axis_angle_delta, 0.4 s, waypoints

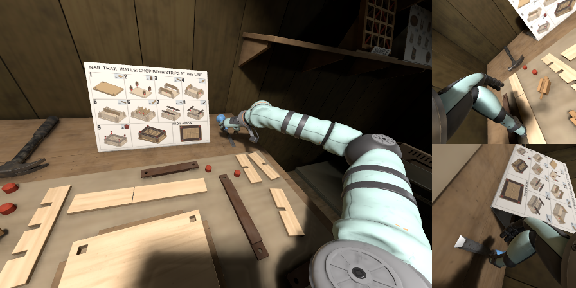R 621 -466 55, 42 -44 -79, 72 70 -1, 40, tips 13 13 105, 18 65 105, 4 65 105. L 455 303 188, 0 0 -100, -100 0 0, 81, tips 13 10 103, 18 -89 104, 3 -90 105. Base. Head -35 25. Camera 200 -53 401, 62 -51 -59, -55 -82 14

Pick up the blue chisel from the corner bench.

right position: 4.5 -3.1 1.0; rotation: 0.00 -0.02 1.00 25.5; gripper: 4.0; thumb: 0.0 0.1 0.0; index: 0.0 0.0 0.0; middle: 0.0 -0.1 0.0
left position: 0.0 0.0 0.0
base: 0.0 0.0 0.0
